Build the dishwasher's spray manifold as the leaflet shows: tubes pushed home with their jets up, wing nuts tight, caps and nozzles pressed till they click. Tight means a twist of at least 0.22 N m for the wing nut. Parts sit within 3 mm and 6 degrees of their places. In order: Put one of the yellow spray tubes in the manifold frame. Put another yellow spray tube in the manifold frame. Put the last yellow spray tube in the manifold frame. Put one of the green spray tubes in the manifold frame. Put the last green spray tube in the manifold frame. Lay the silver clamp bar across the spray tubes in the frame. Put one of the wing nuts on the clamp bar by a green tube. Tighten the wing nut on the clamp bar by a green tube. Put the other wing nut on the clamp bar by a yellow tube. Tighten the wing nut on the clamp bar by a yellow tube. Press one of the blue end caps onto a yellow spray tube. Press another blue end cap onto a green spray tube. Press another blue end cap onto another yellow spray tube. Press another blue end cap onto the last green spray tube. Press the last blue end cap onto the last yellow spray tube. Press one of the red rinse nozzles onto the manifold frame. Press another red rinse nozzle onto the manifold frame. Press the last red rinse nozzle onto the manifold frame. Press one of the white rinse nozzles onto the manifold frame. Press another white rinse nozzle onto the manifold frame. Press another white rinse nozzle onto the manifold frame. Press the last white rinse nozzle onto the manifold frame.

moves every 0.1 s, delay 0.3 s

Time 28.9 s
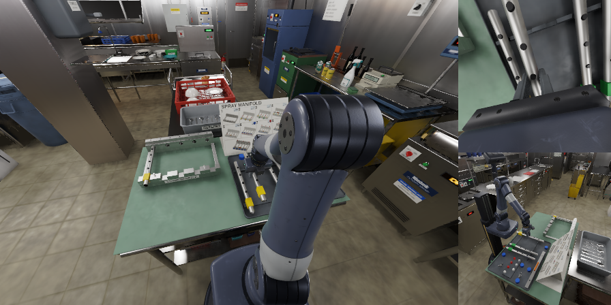C544 R527650360497599517598500522021e530534288

R450499514
R449500514500499501500
R450500513
R450500513
R450499514
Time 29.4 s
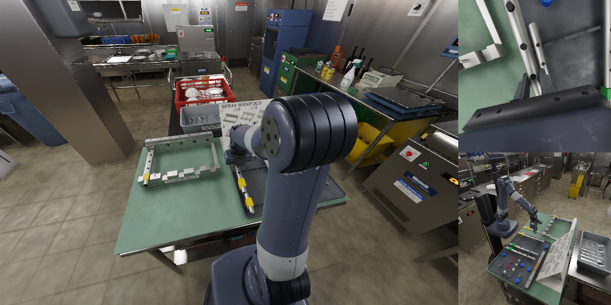C544 R507644366497599516598499522021e523536292

R449499515
R449500514
R450499514
R450498514
R449499514
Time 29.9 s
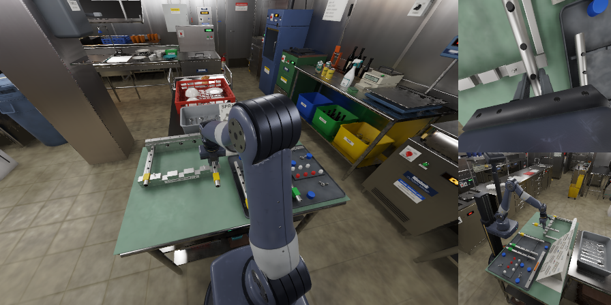C544 R476644374497599516597499523021e511541301

R450500514
R454499513
R459499511
R469503508
R480507505
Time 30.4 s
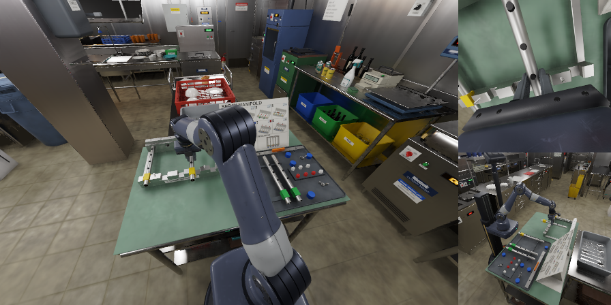C544 R448645381497599516597500523021e496551310

R492509502
R499511500
R501509500
R501506500
R501504499
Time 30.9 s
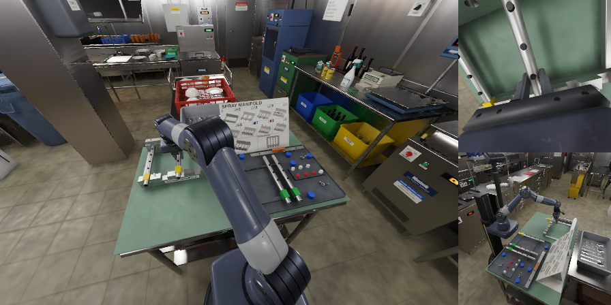C544 R433647385497599516597500523021e487560315

R502503498
R502501499
hold
hold
hold
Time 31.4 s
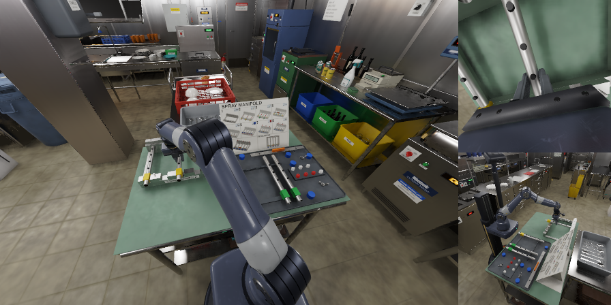C544 R433652385496599516597500523021e486562316

hold
hold
R502498498
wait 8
R502499499
R502501500
R502503500
R502504500
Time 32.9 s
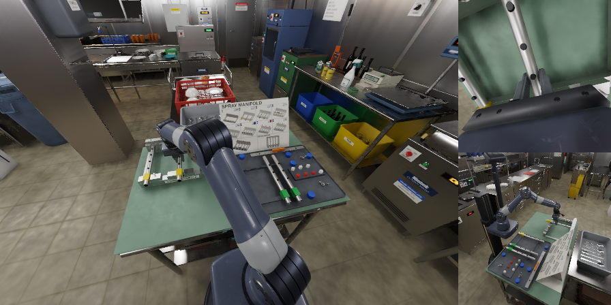C544 R433652385496599516597500523021e486562316

R502504499
R501503499
R501503499
R501503500
R502504500
